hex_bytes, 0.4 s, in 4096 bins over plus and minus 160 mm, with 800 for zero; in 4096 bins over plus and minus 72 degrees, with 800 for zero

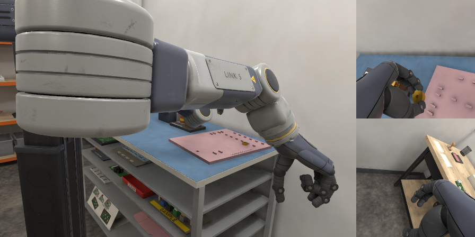R 242 257 425, 0 100 0, 100 0 -3, 49, tips 15 14 125, 24 79 126, 6 78 125, -10 40 66, -21 40 60. L 238 284 1289, 0 100 1, -8 1 -100, 18, tips 15 -29 124, 24 -61 126, 6 -64 125, -10 -43 56, -22 -42 51. Base. Camera 428, 1 25 97, 100 -4 0

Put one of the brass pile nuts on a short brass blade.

8327DD7E37FD7FD8007CE8008008008008008008008008008008008008008008007DB7D280E7FC804800F7F7FE7ED7F2800800800800800800800800800800800800505BBD7FE
